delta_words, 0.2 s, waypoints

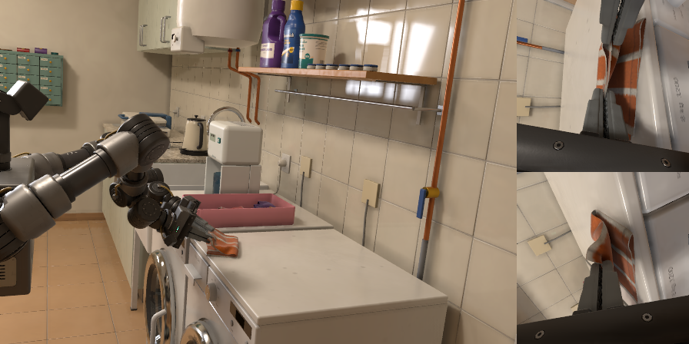R -113 477 1445, 84 40 38, -41 91 -5, 2. L -114 478 1524, 86 38 -33, -39 92 5, 3. Base. Camera 1375, 2 18 98, 100 -8 0

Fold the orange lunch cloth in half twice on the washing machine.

R left 1 down 2 away 1 tipaway 0 close 2 L left 1 down 2 away 1 tipaway 0 close 3 B500500500
